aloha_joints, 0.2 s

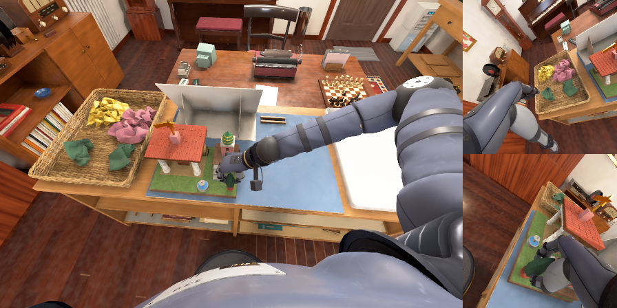R joints 83 41 -123 115 43 -24 35, 407 -67 114, -1 3 -100, 42 91 2, 25, tips 15 24 124, 24 66 125, 6 64 125, -10 43 56, -22 42 51. L joints 6 72 39 118 79 -103 16, 398 463 464, 0 0 -100, -100 0 0, 96, tips 15 12 123, 21 -106 124, 4 -106 125, -13 -107 122, -28 -104 102. Torso joints 836. Base. Head -11 56. Camera 120 -14 715, 55 -11 -83, -20 -98 0
[0.112, 1.258, 0.673, 2.051, 1.383, -1.795, 0.280, 1.00, 0.015, 0.012, 0.123, 0.021, -0.106, 0.124, 0.004, -0.106, 0.125, -0.013, -0.107, 0.122, -0.028, -0.104, 0.102, 1.445, 0.722, -2.148, 2.009, 0.758, -0.413, 0.614, 0.26, 0.015, 0.024, 0.124, 0.024, 0.066, 0.125, 0.006, 0.064, 0.125, -0.010, 0.043, 0.056, -0.022, 0.042, 0.051, 0.836, 0.000, 0.000, 0.000, -0.200, 0.979]

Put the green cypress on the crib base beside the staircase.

[0.112, 1.258, 0.673, 2.051, 1.383, -1.795, 0.281, 1.00, 0.015, 0.012, 0.123, 0.021, -0.106, 0.124, 0.004, -0.106, 0.125, -0.013, -0.107, 0.122, -0.028, -0.104, 0.102, 1.436, 0.720, -2.145, 2.001, 0.752, -0.411, 0.614, 0.11, 0.016, 0.036, 0.121, 0.022, 0.059, 0.124, 0.006, 0.061, 0.124, -0.010, 0.043, 0.056, -0.021, 0.041, 0.051, 0.836, 0.000, 0.000, 0.000, -0.201, 0.979]
